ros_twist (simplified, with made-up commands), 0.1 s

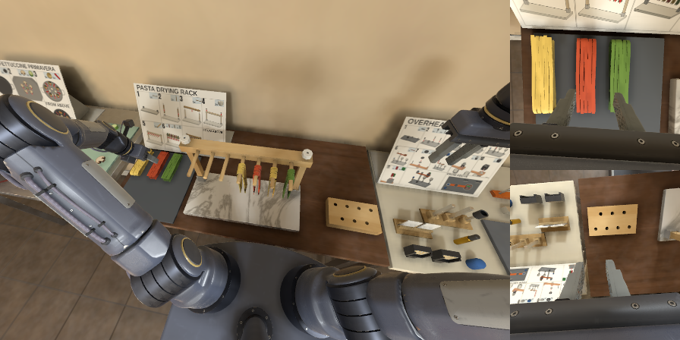R 386 -398 372, 0 0 -100, 0 100 0, 30. L 440 524 107, 31 -8 -95, -9 -99 6, 52. Base. Camera 42 12 731, 55 9 -83, 16 -99 0

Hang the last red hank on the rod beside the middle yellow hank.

right_twist: {linear: {x: 0.000, y: 0.000, z: 0.000}, angular: {x: 0.00, y: 0.00, z: 0.00}}
right_gripper: {position: 0.030}
left_twist: {linear: {x: 0.026, y: 0.025, z: -0.071}, angular: {x: 0.20, y: -0.01, z: 0.08}}
left_gripper: {position: 0.052}
cmd_vel: {linear: {x: 0.000, y: 0.000}, angular: {z: 0.00}}
